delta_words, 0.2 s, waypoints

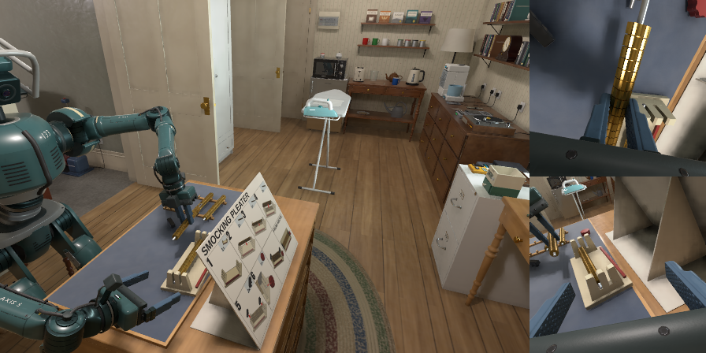R -246 576 532, 55 28 79, 82 0 -57, 110. L -253 604 851, 22 97 -5, 95 -22 -22, 20. Base. Camera 1534, 1 45 89, 100 -2 0

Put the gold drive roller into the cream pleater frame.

R right 0 L right 5 up 6 near 18 tipnear 1 ccw 1 tipright 1 close 20 B500500500
